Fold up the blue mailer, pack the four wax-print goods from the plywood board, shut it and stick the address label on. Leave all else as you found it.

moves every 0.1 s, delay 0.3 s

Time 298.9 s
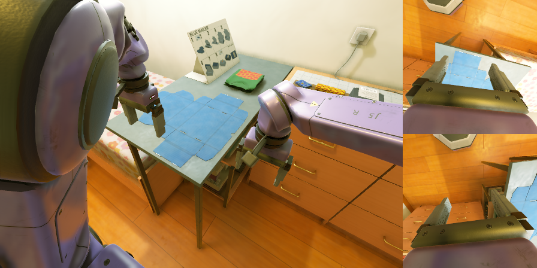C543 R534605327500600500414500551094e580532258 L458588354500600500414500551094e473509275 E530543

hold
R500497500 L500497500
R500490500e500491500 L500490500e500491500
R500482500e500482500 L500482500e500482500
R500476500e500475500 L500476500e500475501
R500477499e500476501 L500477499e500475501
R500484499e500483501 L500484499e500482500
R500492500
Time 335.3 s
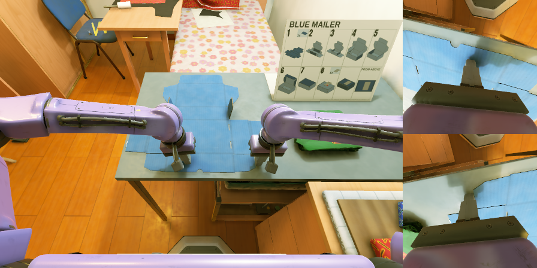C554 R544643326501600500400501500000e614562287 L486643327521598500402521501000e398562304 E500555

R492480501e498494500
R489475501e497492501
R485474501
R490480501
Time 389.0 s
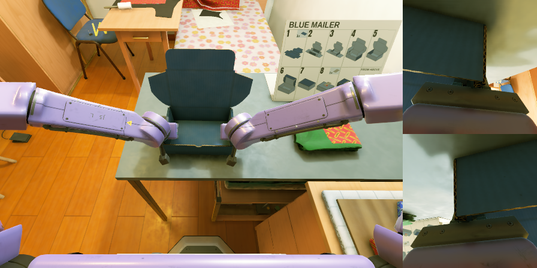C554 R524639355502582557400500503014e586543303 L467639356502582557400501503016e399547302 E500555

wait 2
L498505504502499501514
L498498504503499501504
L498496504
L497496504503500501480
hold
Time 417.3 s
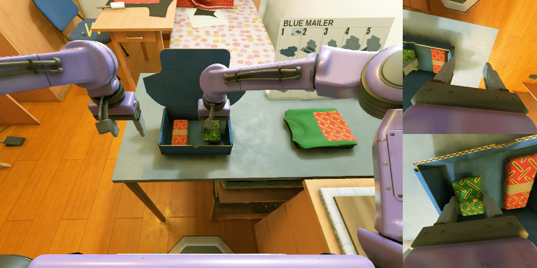C554 R506636352500600500400500500057e569545308 L445606329500600501400500500065e382536275 E500555

hold
hold
hold
hold
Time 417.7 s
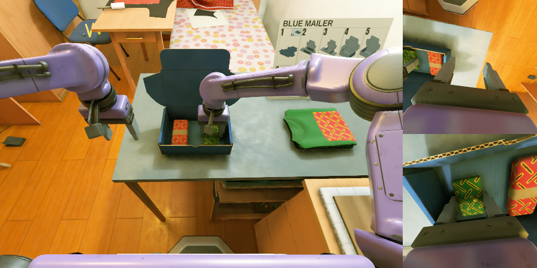C554 R506640353500600500400500500057e567548310 L443606327500600500400500500065e380537274 E500555

hold
L500500502
L500500503
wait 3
R501508500500500500514
R501508500500500500510e502506502
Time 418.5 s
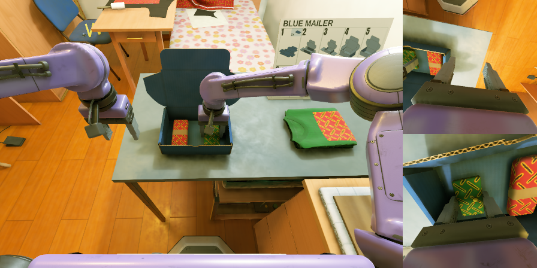C554 R506640353500600500400500500057e568547310 L443606327500600500400500500065e380537274 E500555

hold
hold
R501498499
R501492499
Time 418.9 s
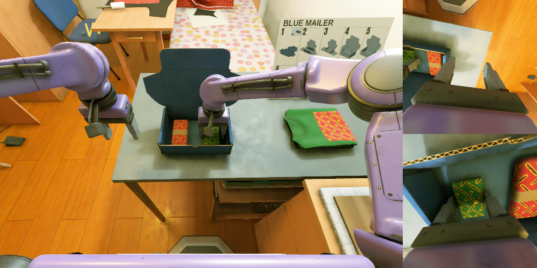C554 R506642352500600500400500500067e567548309 L443606327500600499400500500065e380537273 E500555

R501482500
R501463501
R502445500e508475488
R505433498e512470483
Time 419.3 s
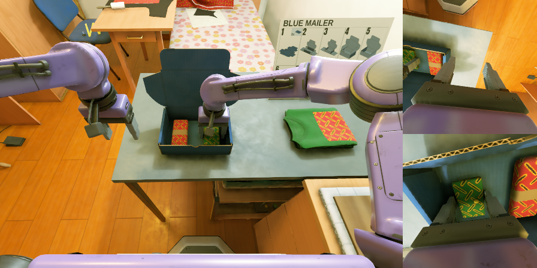C554 R507640352500600500400500500067e568548309 L443606327500600500400500500065e380537273 E500555

R511431493e518470480
R527445484e531472475 L500500500
R543461474e545477470
R557476466e556484466
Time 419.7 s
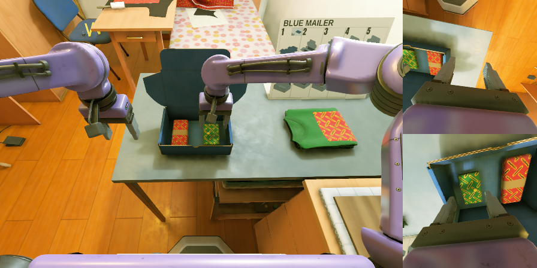C554 R508621352500600501400500500067e572539304 L443606327500600499400500500065e380537273 E500555

R563484463e561490461
R566488462e562497457
R566490462e561504453
R566491462e560510449
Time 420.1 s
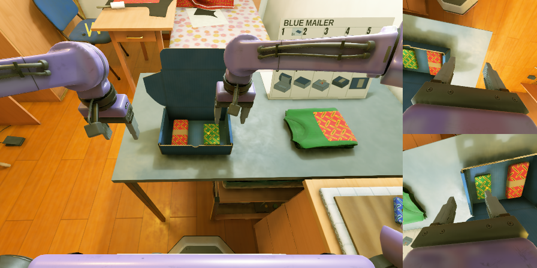C554 R523610342500600501400500500067e588532294 L443606327500600499400500500065e380537273 E500555

R562491464e554516449
R545494473
R525497484
hold
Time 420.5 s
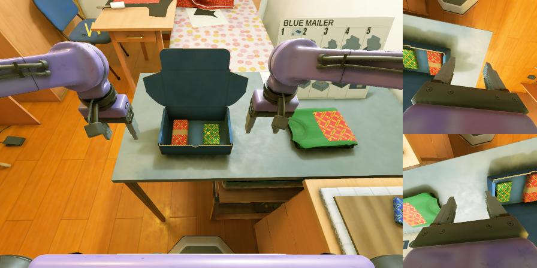C554 R542607332499600501400499500067e604533282 L443606327500600499400500500065e380537273 E500555

hold
hold
hold
hold
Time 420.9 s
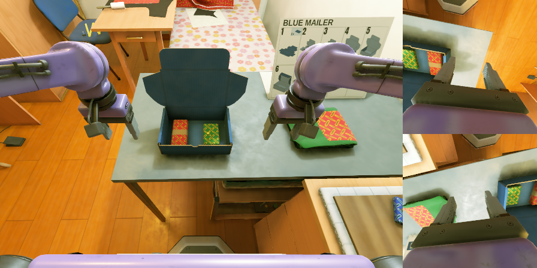C554 R551606327500600500400500500067e613537272 L443606327500600500400500500065e380537273 E500555

hold
R500501500 L500500498
hold
hold
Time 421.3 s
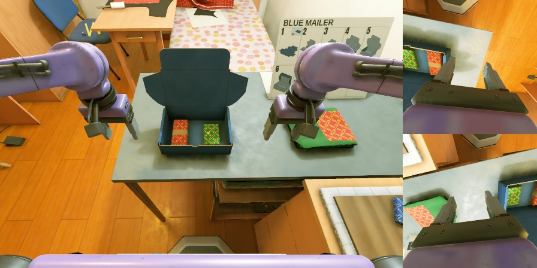C554 R551606327500600500400500500067e613537272 L443606327500600500400500500065e380537273 E500555

R501500499
hold
hold
hold
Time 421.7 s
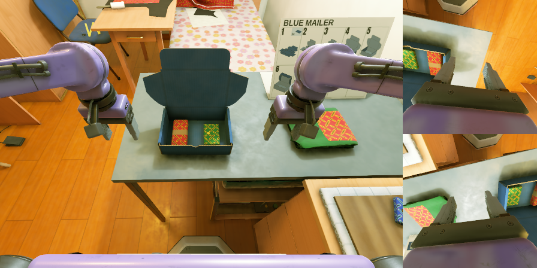C554 R551606327500600500400500500067e613537272 L443606326500600500400500500065e380537273 E500555

B500500499
B500500495
B500500487
B500500478
R501500500 B500500471
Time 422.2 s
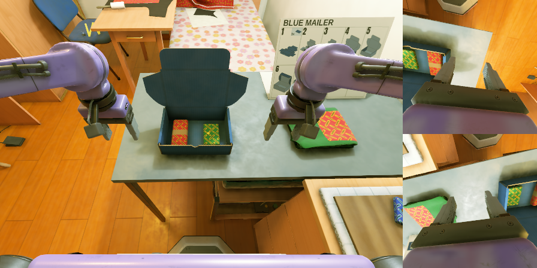C554 R551606327500600500400500500067e613537272 L443606326500600500400500500065e380537273 E500555

L502499500 B500500464
R501500500 B500500457
B500500450
L501500500 B500500445
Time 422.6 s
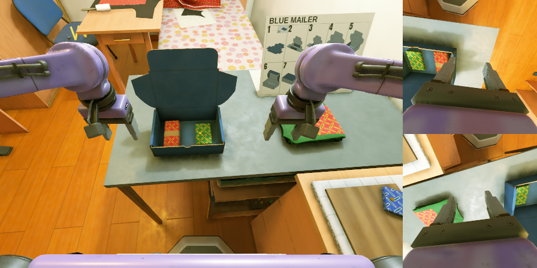C554 R551606327500600500400500500067e613537272 L443606326500600500400500500065e380537273 E500555

L501500500500501500500 B500500439
R501500499 B500500434
B500500429
B500500425
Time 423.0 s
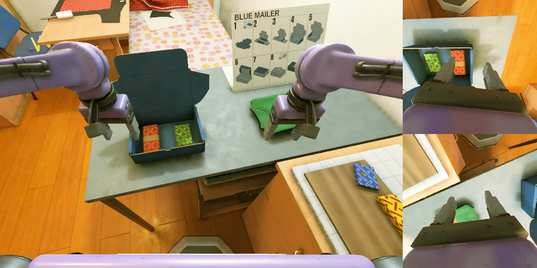C554 R551606327500600500400500500067e613537272 L443606326500600499400500500065e380537273 E500555

B500500422
B500500419
B500500417
B500500416
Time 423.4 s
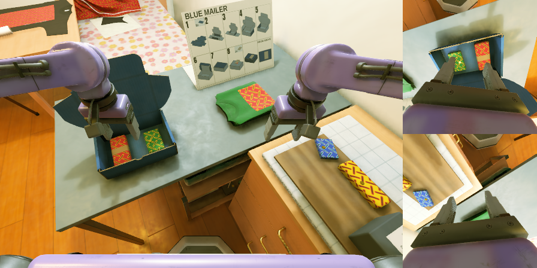C554 R551606326500600500400500500067e612537275 L443606327500600499400500501065e379537269 E500555

B500500416
B500500416
B500500417
B500500418
